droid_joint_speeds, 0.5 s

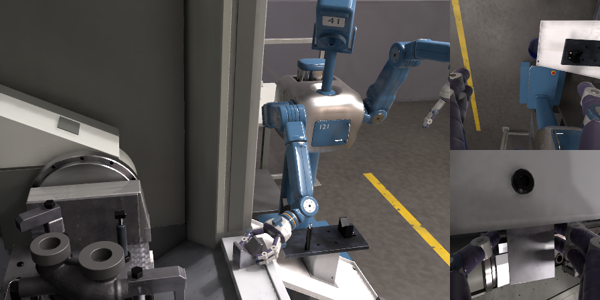R joints 117 8 72 75 57 -135, 731 -484 863, 43 -85 -29, 89 45 0, 62, tips 0 -40 145, 12 39 147, -12 39 147. L joints 158 0 57 0 -100 90, 548 225 1161, 0 0 -100, 0 -100 0, 126, tips 0 75 145, 12 -74 147, -12 -74 147. Torso joints 564. Camera 1815 -826 1776, -87 20 -45, 21 98 3

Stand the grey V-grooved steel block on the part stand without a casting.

[-0.28, -0.07, -0.56, 0.46, 0.24, -0.33, 0.54, 0.000, 0.005, 0.002, 0.000, -0.006, 0.000, 0.000, -0.003, 0.000, 0.01, 0.00, 0.01, 0.00, 0.00, 0.00, 0.00, 0.000, 0.000, 0.000, 0.000, 0.000, 0.000, 0.000, 0.000, 0.000, 0.000]
